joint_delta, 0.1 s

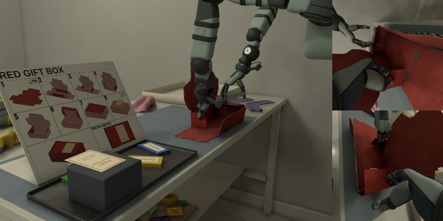R joints 115 25 29 119 18 19 -47, 420 -127 875, -17 -10 -98, 80 57 -20, 67, tips 13 0 104, 18 80 105, 3 78 105, -10 79 102. L joints 104 8 4 102 -36 15 -109, 476 88 829, 43 -1 -90, -2 100 -2, 0, tips 13 -35 102, 14 -44 104, 6 -38 53, -8 -36 47. Torso joints 789. Base. Camera -48 1101 1123, 54 -81 -23, -83 -56 1

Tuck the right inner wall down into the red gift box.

R493503478446432393297499t500501500i500500500m500500500r500500500 L497499500493504494505500t507472484i508530478m500500500r500500500 T497 B500500500
